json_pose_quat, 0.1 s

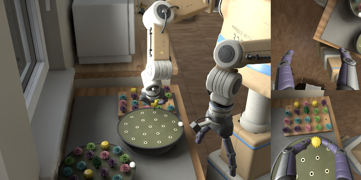R 313 -278 143, -34 -48 -81, -82 57 1, 27, tips 0 -22 145, 0 22 146. L 419 234 299, 0 0 -100, 0 -100 0, 126, tips 0 75 146, 0 -74 147. Base. Camera 956 805 982, -39 -76 -53, -88 47 -2
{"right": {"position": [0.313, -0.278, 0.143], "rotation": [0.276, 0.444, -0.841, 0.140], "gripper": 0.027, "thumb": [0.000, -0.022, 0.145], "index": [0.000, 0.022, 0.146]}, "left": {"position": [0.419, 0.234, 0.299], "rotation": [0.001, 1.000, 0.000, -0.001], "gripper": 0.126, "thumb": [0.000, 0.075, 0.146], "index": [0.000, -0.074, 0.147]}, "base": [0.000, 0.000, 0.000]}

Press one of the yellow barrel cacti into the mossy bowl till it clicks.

{"right": {"position": [0.312, -0.280, 0.140], "gripper": 0.013, "thumb": [0.000, -0.005, 0.140], "index": [0.000, -0.002, 0.137]}, "left": {"rotation": [0.000, 1.000, 0.000, -0.001]}}
